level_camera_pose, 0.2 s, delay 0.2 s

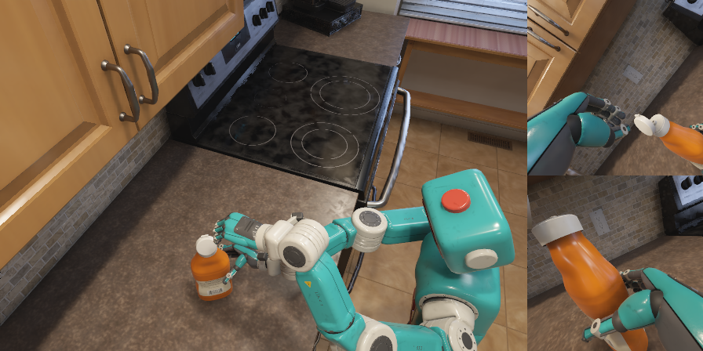R -95 713 404, -85 25 -46, -48 0 88, 63, tips 10 -8 81, 14 69 82, 3 70 83, -8 70 80, -19 69 68. L -60 537 368, -46 86 24, 76 52 -40, 5, tips 10 -23 82, 14 -39 83, 3 -38 83, -8 -39 80, -18 -40 72. Camera 814, 0 72 69, 100 0 0
R476678351415525454452500588063t500500500i500500500m500500500r500500500l500500500 L485634342454586524576552460005t500500500i500500500m500500500r500500500l500500500

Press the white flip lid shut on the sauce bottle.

R476678351415525454452500588059t500505501i500495501m500495500r500495500l500497502 L484635342454586524576551460005
